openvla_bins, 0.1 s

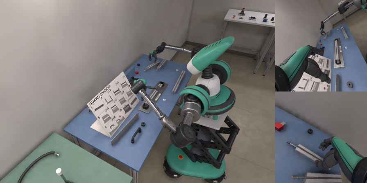R 163 -334 1834, 2 75 66, -71 -46 54, 45, tips 15 17 124, 24 77 125, 6 77 125, -10 40 66, -21 39 60. L 36 1 1099, 5 56 82, -10 82 -56, 96, tips 15 12 123, 21 -106 124, 4 -106 125, -13 -107 122, -28 -104 102. Base. Camera 1791, -1 -76 -65

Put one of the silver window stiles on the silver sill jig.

129 131 130 128 128 128 119 128 128 128 128 128 128 128 128 128 128 128 128 128 128 128 128 128 128 128 128 128 255 128 128 128 128 128 128 128 128 128 128 128 128 128 128 128 128 128 128
